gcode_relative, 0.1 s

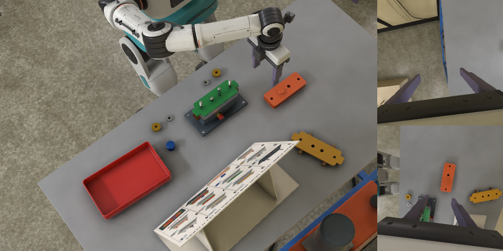R 504 -32 1076, 1 0 -100, 100 -5 1, 74. L 493 453 1059, 0 0 -100, 0 -100 0, 128. Base. Camera 1082 -727 2562, -36 24 -90, 65 76 -6

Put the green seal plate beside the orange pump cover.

T1 G91 G1 X-8.7 Y-17.2 Z0.7
